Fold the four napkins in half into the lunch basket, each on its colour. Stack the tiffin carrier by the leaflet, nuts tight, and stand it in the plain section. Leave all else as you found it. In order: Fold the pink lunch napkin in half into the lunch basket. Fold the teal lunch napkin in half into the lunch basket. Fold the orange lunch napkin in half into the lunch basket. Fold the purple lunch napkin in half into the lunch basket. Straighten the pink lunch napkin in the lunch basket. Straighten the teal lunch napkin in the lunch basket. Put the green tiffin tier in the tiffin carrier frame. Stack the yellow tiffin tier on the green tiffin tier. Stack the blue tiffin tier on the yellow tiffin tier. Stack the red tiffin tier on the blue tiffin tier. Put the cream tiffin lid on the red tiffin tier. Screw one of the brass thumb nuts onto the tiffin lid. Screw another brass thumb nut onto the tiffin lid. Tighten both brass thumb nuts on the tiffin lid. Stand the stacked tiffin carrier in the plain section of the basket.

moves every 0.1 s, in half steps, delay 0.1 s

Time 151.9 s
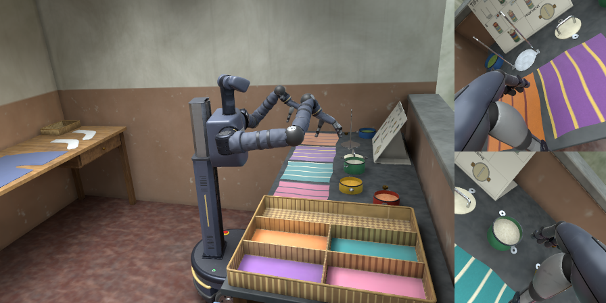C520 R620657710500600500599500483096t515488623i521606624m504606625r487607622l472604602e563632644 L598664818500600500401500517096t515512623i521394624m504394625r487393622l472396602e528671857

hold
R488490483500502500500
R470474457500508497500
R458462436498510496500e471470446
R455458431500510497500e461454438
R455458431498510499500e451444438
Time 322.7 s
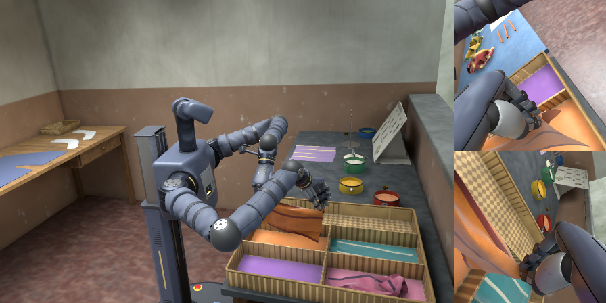C520 R567665538544589486532499595000t515535623i521542623m505545625r488547621l472549609e484645471 L515664553499600498534502594000t514467625i521453625m503452626r487453622l473451609e547620653

R485542494498498493500 L488536489
R486542492497498490500 L488538489e502506484
R487540490499500492500 L488536489
R488530486498500496500 L489526484
R492518481 L490516480
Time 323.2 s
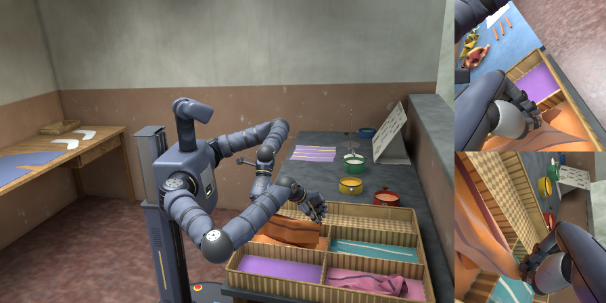C520 R564677536550585485532499595000t515535623i521542623m505545625r488547621l472549609e478651467 L512674550499600498534502594000t514467625i521453625m503452626r487453622l473451609e548623649

R493512480 L493512480500498500500
R494512478 L493510480
R493512480 L491510478
R491512478 L491510478
R491510478 L491510478
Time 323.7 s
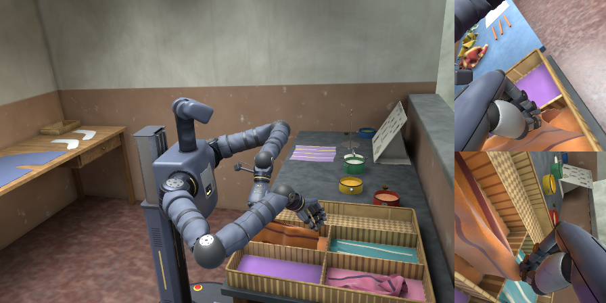C520 R562681530550585484532499595000t515535623i521542623m505545625r488547621l472549609e472653465 L510678545499600499533502594000t514467625i521453625m503452626r487453622l473451609e548624642

R493510480 L492510481
R498510493 L496510495
R503510510 L503508510
R507508520 L507508518
R509506522 L508510519
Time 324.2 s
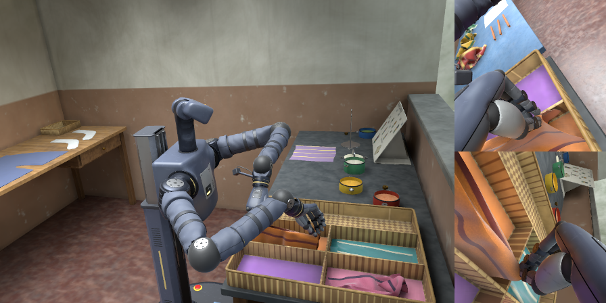C520 R561684527550585484532499595000t515535623i521542623m505545625r488547621l472549609e470654464 L508680542499600498533502594000t514467625i521453625m503452626r487453622l473451609e548625639

R507506518e514498505 L507510518e501500518
R504508518e512498504 L502508517
R504508518 L504508515
R504510515 L505508516
R505510514 L505510516
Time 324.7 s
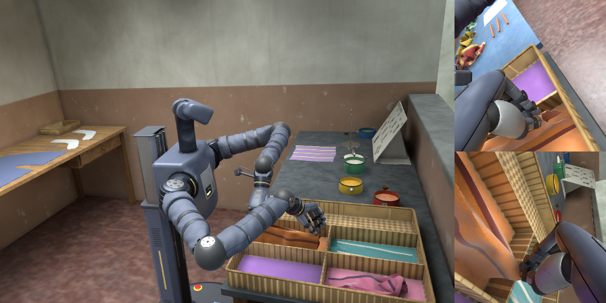C520 R562686532550585484532499595000t515535623i521542623m505545625r488547621l472549609e474654466 L510683547499600498533502594000t514467625i521453625m503452626r487453622l473451609e548626644

R504510515 L505510514
R505510516 L505510514
R505512516 L505510516
R504510515 L505510516
R504510515 L505510516
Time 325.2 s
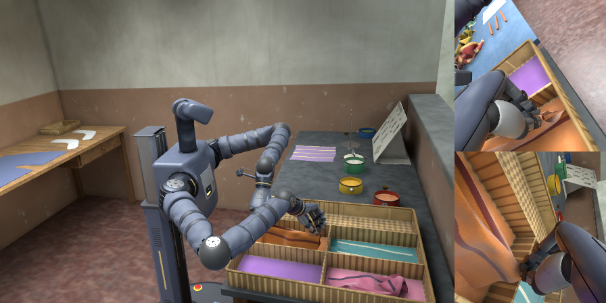C520 R564689536550585484532499595000t515535623i521542623m505545625r488547621l472549609e477656467 L511686551499600498533502594000t514467625i521453625m503452626r487453622l473451609e549628648

R505510514 L505512514
R505512514 L505514514
R505512514 L504514515
R505514514 L504514515
R505512514 L505514514e500502513
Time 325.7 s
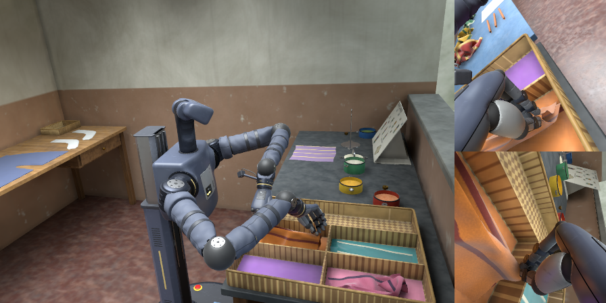C520 R565692540550585484532499595000t515535623i521542623m505545625r488547621l472549609e479658469 L513689555499600498533502594000t514467625i521453625m503452626r487453622l473451609e549630652

R505512514 L505514514
R505514514 L505514514
R505516514 L505516514
R505514514 L505516514
R504514511 L503518512
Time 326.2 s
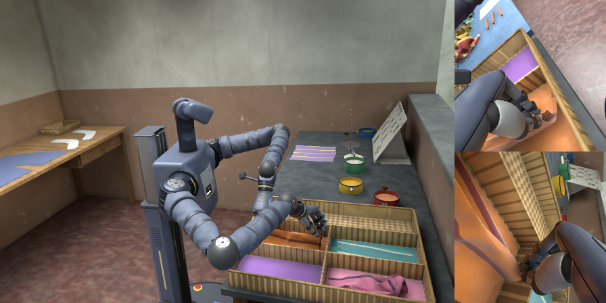C520 R566695544550585484532499595000t515535623i521542623m505545625r488547621l472549609e482659471 L514693558499600498533502594000t514467625i521453625m503452626r487453622l473451609e549632656

R504514511 L503520512
R504514511 L503520512
R503514512 L505520514
R503514512 L504518511
R503514510 L501516508
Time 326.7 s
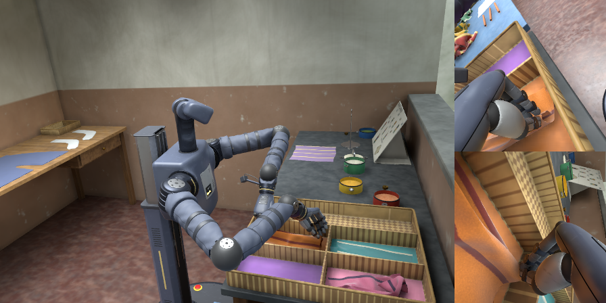C520 R568699547550585484532499595000t515535623i521542623m505545625r488547621l472549609e484662473 L515698562499600498533502594000t514467625i521453625m503452626r487453622l473451609e549635659

R502512504 L501514506
R500512503 L502514504
R500512503 L502514504
R502512504 L502512504
R502510504 L502512501
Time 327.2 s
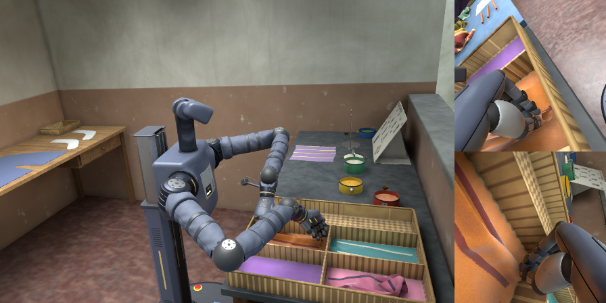C520 R568703548550585484532499595000t515535623i521542623m505545625r488547621l472549609e485664474 L516702563499600498533502594000t514467625i521453625m503452626r487453622l473451609e550638660

R500506503
L500502500
R499500502
hold
hold
hold
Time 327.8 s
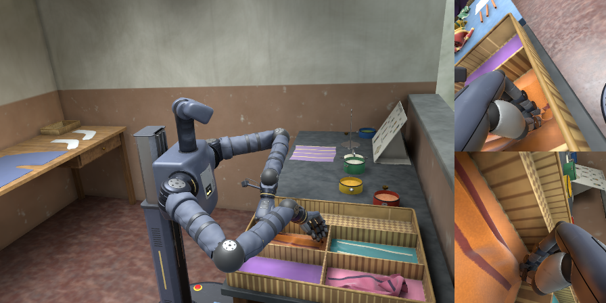C520 R568704549550585484532499595000t515535623i521542623m505545625r488547621l472549609e485665475 L516704564499600498533502594000t514467625i521453625m503452626r487453622l473451609e550639661

R500500500t501508498i500499500m500500499r499502500l500502500 Lt502483494i500506497m501503498r500498500l499498500
R500502500t501502499i501508502m499508500r499509501l499507500 Lt502492497i501495501m501495499r499492501l498492501
Rt500496501i501519503m499519502r500513501l499518501 Lt501502499i500486502m500486500r500487501l499486501
R500500500t500493502i501517502m500515501r500517501l500514500 L500498500t501505499i500486501m501488499r500483501l500484500
R500498503i500516501m500510500r501511499 L500498503t500508500i499483500m500486500r501489500l501490499
R501496508t500496501i499508500m500510500l501505499 L501496506t500505500i500491499m500493500r500494499l501494499
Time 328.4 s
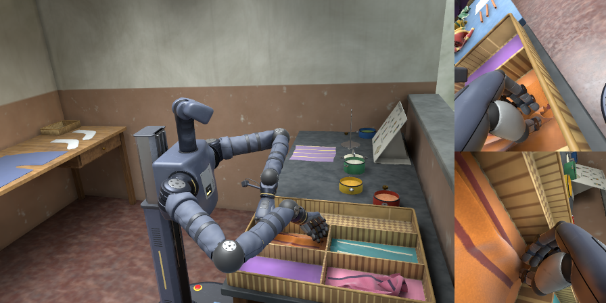C520 R568705548550585484532499595013t515531624i522560626m504558625r487562622l472564610e485665475 L516704563499600498533502594013t515469624i521441626m504440625r487438623l472436610e550639661

R503492512m500511500r500502499 L503494510r500498499
R504488515m500511501 L503490510
R502486514m500508501 L503490510e497488510
R502486511 L502490511
R501484508 L501488508
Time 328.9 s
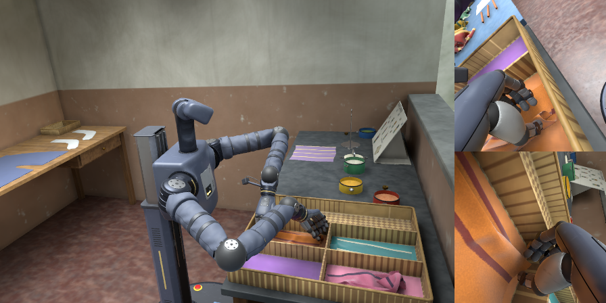C520 R569703551550585484532499595023t515528625i521565625m504568625r487566621l472568609e487664476 L517702566499600498533502594023t515472624i521434625m504435625r487434622l472432609e549637663

R504482505 L501482506
R504482505m500500501 L500480503
R502482504 L502480501
R500482503m500497500 L500482503
R500480500m500496500 L502480501
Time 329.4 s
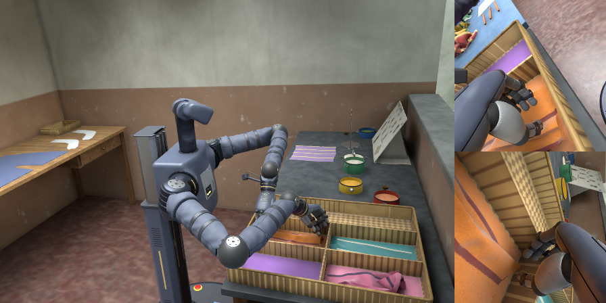C520 R570698552550585484532499595024t515528625i521565625m504570626r487566621l472568609e489663476 L517697567499600498533502594023t515472624i521434625m504435625r487434622l472432609e548635665

R498466493m500496499e498476493 L499466494
R495450486 L495452486
R495442484 L493444482
R495444484 L494442481
R496442482 L496444482
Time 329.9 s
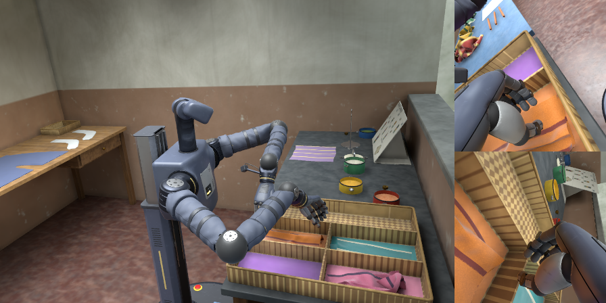C520 R569687550550585484532499595022t515528625i521565625m504565625r487566621l472568609e488657475 L516686564499600498533502594023t515472624i521434625m504435625r487434622l472432609e548630664

R494440481 L495444484e495468486
R493442480 L495444484e494466485
R492446481 L492446484e494470485
R497466488 L494466491
R500488497
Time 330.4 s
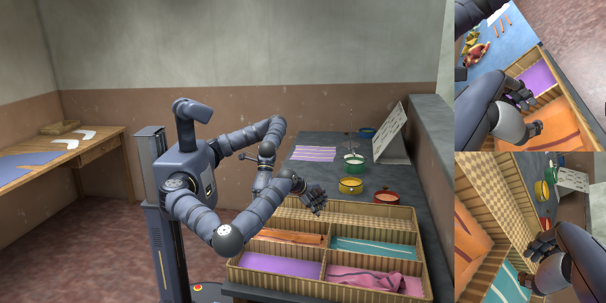C520 R567672545550585484532499595022t515528625i521565625m504565625r487566621l472568609e486650472 L515671560499600498533502594023t515472624i521434625m504435625r487434622l472432609e547622660

L502500501
hold
hold
hold
R504498511504500511500t500492500i500508500m500508500r500508500l500508500 L503498512t500509500i500491500m500491500r500491500l500491500
R510496523508502523500t500483500i500517500m500517500r500516500l501513500 L507496528t500517500i500484500m500483500r500488500l500483500
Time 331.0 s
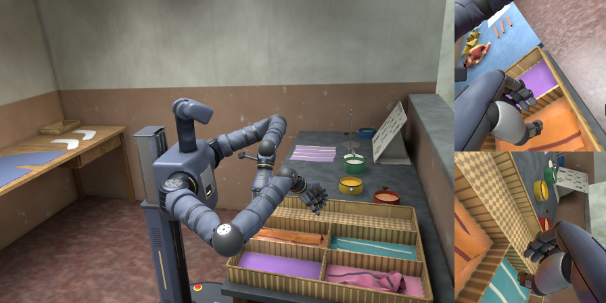C520 R567671545550585484532499595022t515528625i521565625m504565625r487566621l472568609e486649472 L515671560499600498533502594023t515472624i521434625m504435625r487434622l472432609e546621659

R512494531510502527500r500516500l500515500 L511496536r500488500
R510494533511500528500 L509496534500502500500r500490500
R510492527511500528500 L509496532t500503500i500497500
R509492524510500527500e535484534 L509496532e494506518
R510494527510502527500 L510494533e492504537
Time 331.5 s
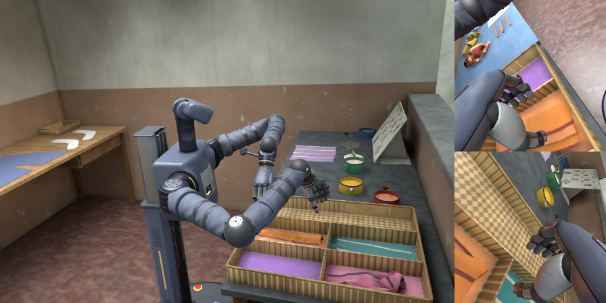C520 R569670552528596492532498595055t515512625i521582625m504582625r487583621l472584609e496647480 L517670568499600498534502594056t515489624i521418625m504418625r487418622l472416609e545623668

R510496530510502527500 L511494536e488504539
R510496527508500529500 L509496534500502500500e488508539
R511494526510500527500 L509494532e490506533
Le494504521
R501500506502502504500 L501500506
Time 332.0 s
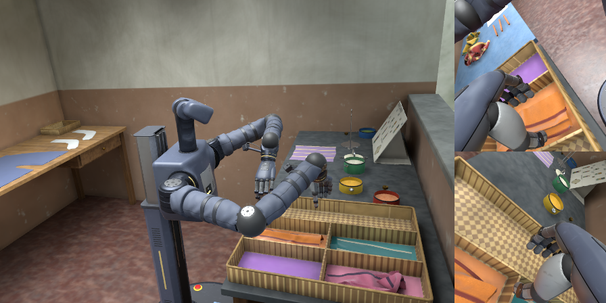C520 R571669560502600500533499594056t515511625i521582625m504582625r487583621l472584609e505645490 L520669577499600498534502594056t515489624i521418625m504418625r487417622l472416609e543625678

R498498499
R500498497500500500500
hold
hold
R500500503
